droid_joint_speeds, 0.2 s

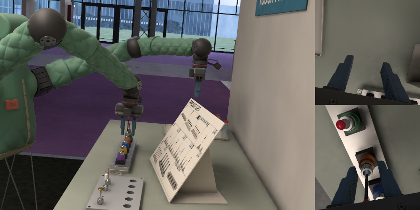R joints 125 14 -120 110 -62 63 158, 645 97 926, -1 0 -100, 98 19 -1, 34. L joints 121 43 -111 82 111 -93 53, 873 329 1092, 0 0 -100, 30 -95 0, 46. Torso joints 513. Base. Camera 1301 -1466 1375, -32 93 -19, 94 34 8

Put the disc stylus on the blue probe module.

[0.03, 0.12, 0.07, 0.01, 0.03, 0.12, -0.30, 0.69, 0.00, 0.00, 0.00, 0.00, 0.00, 0.00, 0.00, 0.58, 0.000, 0.000, 0.000, 0.00]
